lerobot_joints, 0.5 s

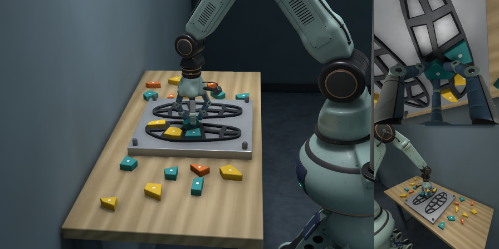R joints 18 23 116 4 35 -58, 405 -131 69, 0 1 -100, 80 59 0, 34, tips 0 -25 145, 20 12 145, -23 13 146. Torso joints 291. Base. Camera 235 1233 784, 12 -87 -47, -99 -12 -4
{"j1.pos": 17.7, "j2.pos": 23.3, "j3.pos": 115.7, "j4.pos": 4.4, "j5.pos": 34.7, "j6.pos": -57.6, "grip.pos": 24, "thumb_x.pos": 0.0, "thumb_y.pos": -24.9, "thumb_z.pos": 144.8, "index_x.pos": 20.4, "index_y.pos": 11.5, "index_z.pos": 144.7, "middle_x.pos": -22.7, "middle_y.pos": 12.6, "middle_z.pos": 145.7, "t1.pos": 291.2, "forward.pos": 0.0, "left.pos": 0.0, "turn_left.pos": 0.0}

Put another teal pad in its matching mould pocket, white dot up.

{"j1.pos": 17.3, "j2.pos": 23.0, "j3.pos": 117.0, "j4.pos": 3.6, "j5.pos": 32.5, "j6.pos": -56.7, "grip.pos": 13, "thumb_x.pos": 0.0, "thumb_y.pos": 0.2, "thumb_z.pos": 132.7, "index_x.pos": -12.8, "index_y.pos": -2.0, "index_z.pos": 124.9, "middle_x.pos": 12.1, "middle_y.pos": -7.5, "middle_z.pos": 121.7, "t1.pos": 291.2, "forward.pos": -0.1, "left.pos": 0.0, "turn_left.pos": 0.0}
